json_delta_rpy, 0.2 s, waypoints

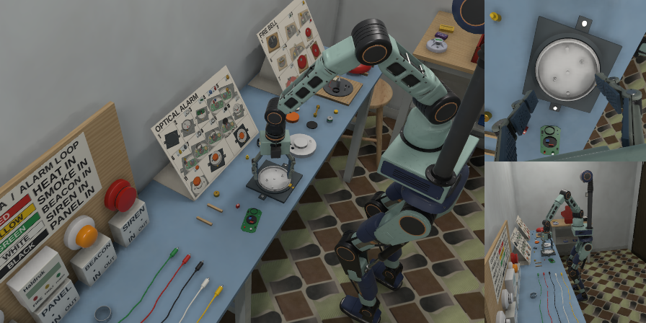R 401 318 857, 0 1 -100, -76 -65 0, 103. Base. Camera -194 1249 2046, 43 -55 -71, -79 -61 -1

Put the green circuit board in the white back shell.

{"arm": {"position": {"x": -9.1, "y": 45.0, "z": 15.5}, "rotation": {"roll": -0.4, "pitch": -0.3, "yaw": -5.8}, "grip": 0.52}}
